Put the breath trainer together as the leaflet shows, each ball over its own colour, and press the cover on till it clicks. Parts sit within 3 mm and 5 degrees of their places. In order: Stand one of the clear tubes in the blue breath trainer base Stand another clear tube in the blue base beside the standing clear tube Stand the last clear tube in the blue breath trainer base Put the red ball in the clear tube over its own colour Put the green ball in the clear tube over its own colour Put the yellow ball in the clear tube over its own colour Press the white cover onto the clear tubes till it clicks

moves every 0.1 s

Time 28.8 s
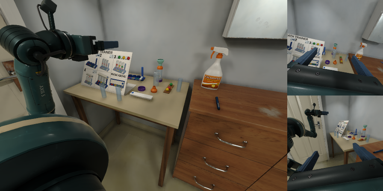C531 R583553282425507565564483575110e598602200 L465512359544507590590500456110e414578317 E542531

hold
R500499500 L500499500
R500495500e500495500 L500495500e500495500
R500490500e500490500 L500490500e500490500
R500485500e500485500 L500485500e500486500
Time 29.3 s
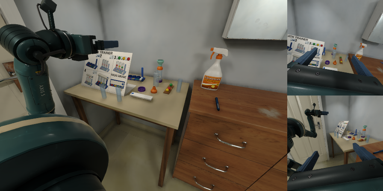C531 R583553282425507565564483575110e599602200 L465512359544507590590500456110e414578317 E542531

R500482500e500482500 L500482500e500482500
R500477500e501478501 L500477500e499477501
R500473500e502476502 L500473500e498472502
R500474500e502476501 L500474500e499473502
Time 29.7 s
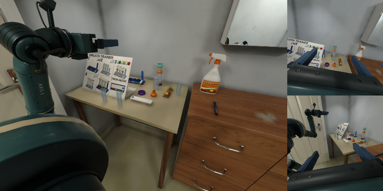C531 R583552282425507565564483575110e599602201 L465511359544507590590500456110e414576318 E542531

R500478500e501478500 L500478500e500478500
R500480500e500479499 L500480500e500480500
R500479500e500479500 L500479500e500479500
R500480500e499480500 L500480500e500480500
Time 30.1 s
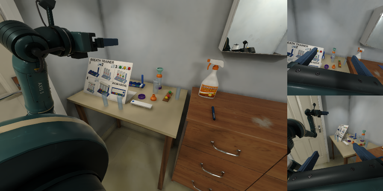C531 R583551282425507565564483575110e600601201 L465510359544507590590500456110e413576318 E542531

R500479500e500479500 L500479500e500479500
R500480500e499480500 L500480500e500480500
R500480500e499480500 L500480500e501481500
R500479500e500479500 L500479500e500480500
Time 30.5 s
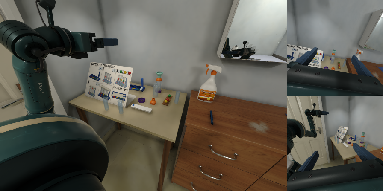C531 R583551282425507565564483575110e599602201 L465510359544507590590500456110e414576318 E542531

R500479500e500479499 L500479500e500479500
R500479500e500479500 L500479500e500479500
R500480500e499479500 L500480500e500480499
R500479500e499479500 L500479500e500479499
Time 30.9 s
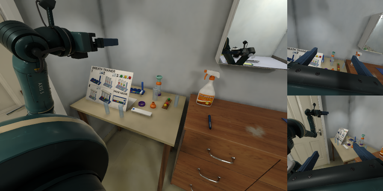C531 R583551282425507565564483575110e599602201 L465510359544507590590500456110e414576318 E542531

R500479500e500478499 L500479500e500479500
R500479500e500479500 L500479500e500479500
R500478500e500479500 L500478500e500478501
R500479500e500479500 L500479500e500479500
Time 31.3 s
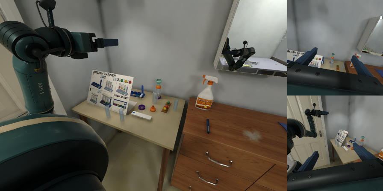C531 R583551282425507565564483575110e599602201 L465510359544507590590500456110e413576318 E542531

R500479500e500479500 L500480500e500480500
R500480500e500480500 L500480500e500480500
R500479500e500480500 L500479500e500479500
R500480500e499480500 L500480500e500480500
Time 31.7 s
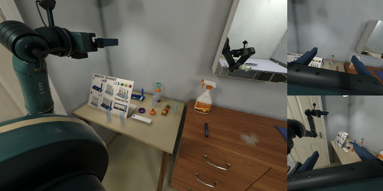C531 R583551282425507565564483575110e599601201 L465510359544507590590500456110e413576318 E542531

R500482500e498480499 L500482500e501483499
R500487500e497483497 L500486500e503488497
R500491500e498488498 L500491500e502492498
L500496500
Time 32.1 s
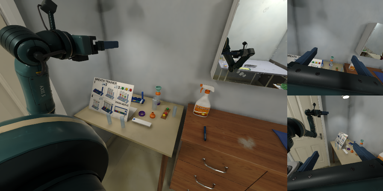C531 R583553282425507565564482575110e598602200 L465512359544507590590500456110e414578317 E542531

hold
L500499500
hold
hold
hold
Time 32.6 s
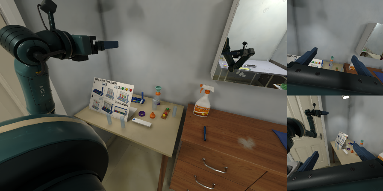C531 R583553282425507565564483575110e598602200 L465512359544507590590500456110e414578317 E542531

B501500503
B504501509
B508502517
B511503525
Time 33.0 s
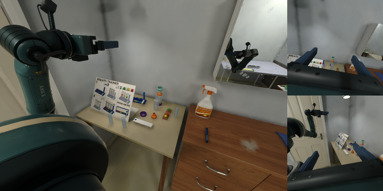C531 R583553282425507565564482575110e599602200 L465512359544506590590500456110e414578317 E542531

B514504532
B517505539
B520506546
B522508552
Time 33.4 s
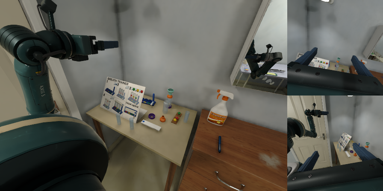C531 R583553282425507565564483575110e599602200 L465512359544506590590500456110e414578317 E542531

B525509558
B527509563
B529509569
B531510573
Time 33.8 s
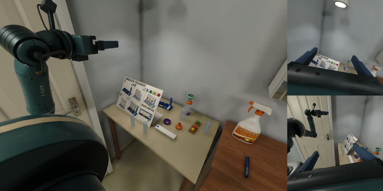C531 R583553282425507565564483575110e598602200 L465512359544507590590500456110e414578317 E542531

B533511577
B534512580
B536513583
B537513585
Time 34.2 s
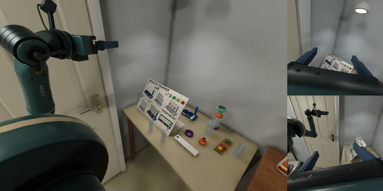C531 R583553282425507565563483575110e598602200 L465512359544507590590500456110e414578317 E542531

B537513586
B537513587
B537513588
B536513586
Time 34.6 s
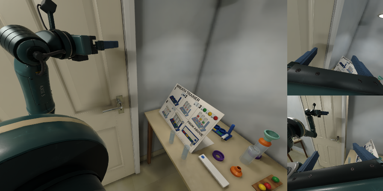C531 R583553282425507565563483575110e598602200 L465512359544507590590500456110e414578317 E542531

B536513584
B535512583
B534511581
B533511577
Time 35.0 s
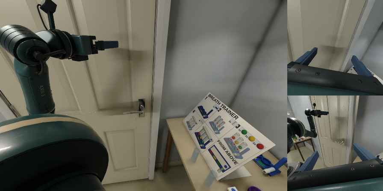C531 R583553282425507565563483575110e598602200 L465512359544507590590500456110e414578317 E542531

B532511573
B530510569
B527509564
B524508558
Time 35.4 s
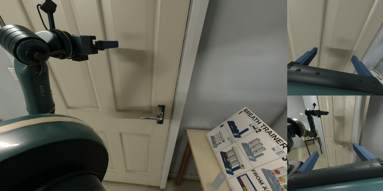C531 R583553282425507565563483575110e598602200 L465512359544507590590500456110e414578317 E542531

B522507553
B520506546
B517505539
B514504533
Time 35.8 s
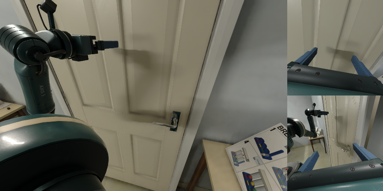C531 R583553282425507565563483575110e598602200 L465512359544507590590500456110e414578317 E542531

B511503525
B508502518
B505501510
hold
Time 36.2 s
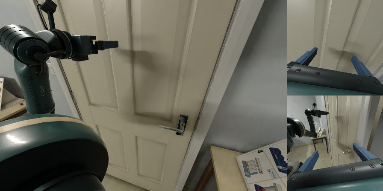C531 R583553282425507565564483575110e598602200 L465512359544507590590500456110e414578317 E542531

hold
hold
hold
hold
E496501
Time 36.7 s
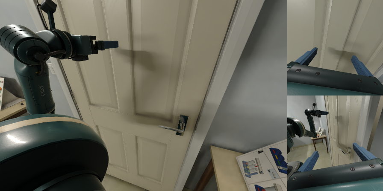C531 R583553282425507565564483575110e599602200 L465512359544507590590500456110e414578317 E542531

E482502
E458506
E429510
E399514
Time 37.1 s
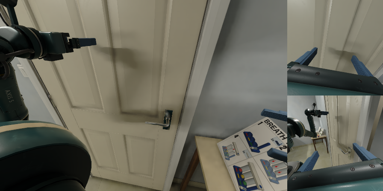C532 R571552296414507550548483586110e601602219 L441511350526507596596500474110e398577299 E532533

E373517
E352520
E337522
E329523
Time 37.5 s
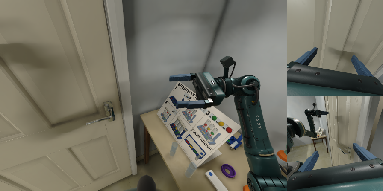C537 R516550324401507490489483598110e586600279 L380509291465507594594500535110e375575225 E496538

E328524
E334523
E346521
E365518
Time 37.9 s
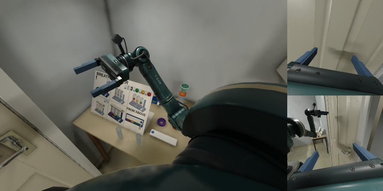C543 R450548311430507429429483568110e533597321 L366507199413507550550500587110e404573145 E456543

E390515
E419511
E451507
hold
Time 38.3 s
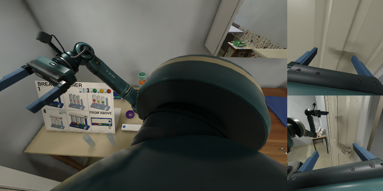C545 R425547289458507410410483541110e499596327 L383506155402507518518500598110e437572117 E437546

hold
hold
hold
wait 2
R504510502502502497496
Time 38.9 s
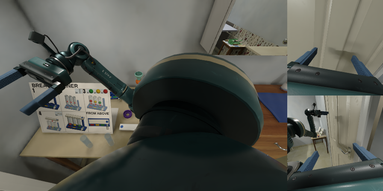C545 R424547288459507409410483539110e497596327 L385506153401507516516500599110e439572116 E435546

R507522503505505494488
R511532506507508491500
R513537507508509489492
R515541508509509488500
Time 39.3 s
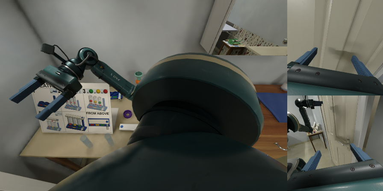C545 R428559290452520415412489547091e509598329 L385506153401507516516500599110e439572116 E435546

R515541508510509488492e535503503
R515542509510510488500e534502501
R514541509510510488493e533500501
R514541508510510488500e531498501
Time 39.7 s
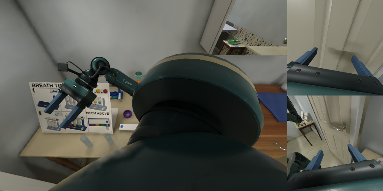C545 R434576293446540426419497558076e524599330 L385506153401507516516500599110e439572116 E435546

R514540508509510488494e529497500
R514540508509509488500e526496499
R514539509510509488496e524495499
R515538508510510488500e522496499
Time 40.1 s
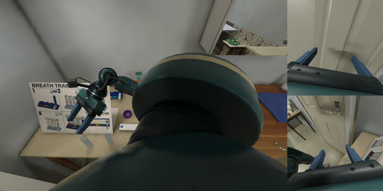C545 R440593297445559441427501569066e535598329 L385506153401507516516500599110e439572116 E435546

R516538508509510487497e521496498
R517538508509510487500e519496498
R517537510510510488500e517496497
R517536510510510488500
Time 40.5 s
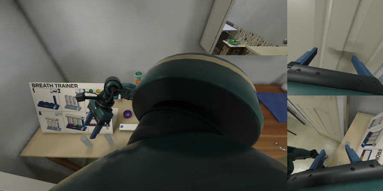C545 R446609300450576458439503579063e544596328 L385506153401507516516500599110e439572116 E435546

R516535509510509488500
R516534509509509488500
R516532508509509489503
R513525507507508491500
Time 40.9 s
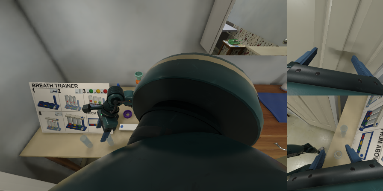C545 R453623304459588475450501587066e548595327 L385506153401507516516500599110e439572116 E435546

R510518504505506493496
R505509502503503496500
hold
hold
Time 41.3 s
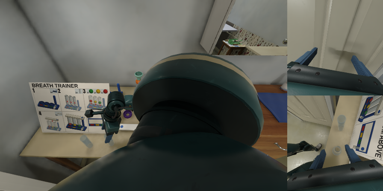C545 R456628305464591482455500589062e548596326 L385506153401507516516500599110e439572116 E435546

hold
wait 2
R499509501
R498518502
R498523502
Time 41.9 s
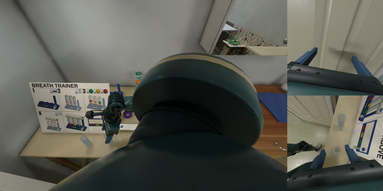C545 R455632306464591482455500589062e548596325 L385506153401507516516500599110e439572116 E435546

R499523502e503505491
R500522501
R500518499
R500511500
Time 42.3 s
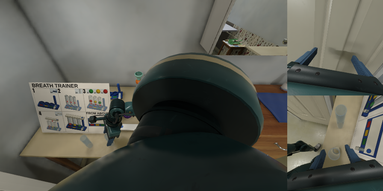C545 R455641306464591482455500589062e549598322 L385506153401507516516500599110e439572116 E435546

hold
hold
R500499500500500500460
R500499500500500500460
